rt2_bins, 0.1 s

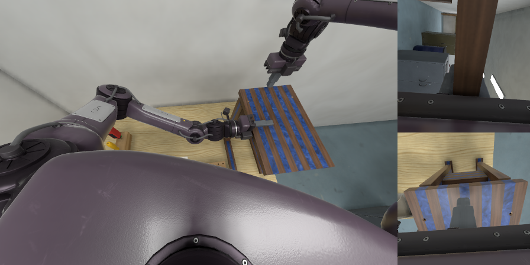R 590 -165 508, 0 0 -100, 36 -93 0, 0. L 425 -181 458, 36 -93 1, -1 0 100, 22. Base. Camera 119 14 912, 41 11 -90, 25 -97 0

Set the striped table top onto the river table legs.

0 128 128 128 128 128 128 255 130 129 126 128 128 128 254 128 128 128
